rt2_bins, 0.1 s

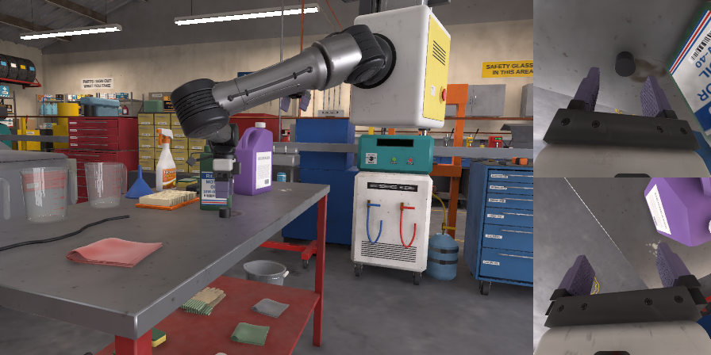R 491 -233 1245, 7 33 -94, 98 -19 0, 90. L 441 232 956, 0 1 -100, 53 -85 -1, 60. Base. Camera -302 1054 1135, 58 -81 -12, -81 -58 2

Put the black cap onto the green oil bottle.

0 128 128 128 128 128 128 10 128 128 128 128 128 128 92 128 128 128
